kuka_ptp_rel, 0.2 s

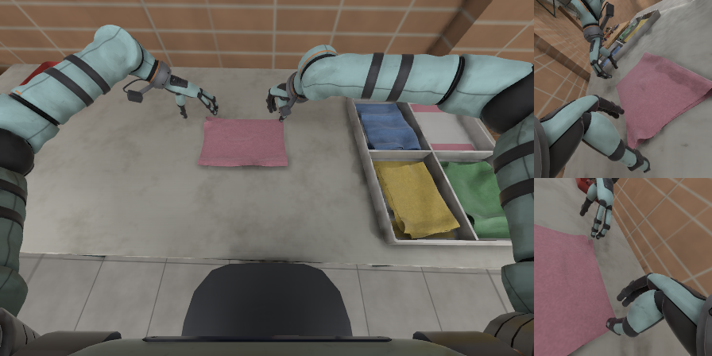R joints 98 49 -83 95 79 -55 61, 604 -28 66, 4 4 -100, 82 56 6, 31, tips 12 18 104, 18 61 105, 3 61 105. L joints 77 58 -55 72 137 -81 -35, 614 204 60, 1 -4 -100, -16 99 -4, 78, tips 13 5 104, 18 -84 106, 3 -87 105. Torso joints 158. Base. Head 0 49. Camera 192 1 450, 46 0 -89, 0 -100 0

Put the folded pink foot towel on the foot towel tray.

R: PTP_REL {A1 0.25, A2 0.51, A3 0.46, A4 2.49, A5 3.71, A6 1.10, A7 -7.78}
R: GRIP(38.9)
R: SET_thumb({thumb_x 0.0, thumb_y -3.3, thumb_z 0.0})
R: SET_index({index_x 0.0, index_y 2.4, index_z 0.0})
R: SET_middle({middle_x 0.0, middle_y 3.2, middle_z 0.0})
L: PTP_REL {A1 1.81, A2 -2.56, A3 -0.69, A4 -1.07, A5 -0.51, A6 -1.12, A7 0.95}
L: GRIP(73.6)
L: SET_thumb({thumb_x 0.2, thumb_y -0.8, thumb_z 0.2})
L: SET_index({index_x -0.1, index_y -2.0, index_z 0.6})
L: SET_middle({middle_x 0.0, middle_y 1.5, middle_z 0.0})
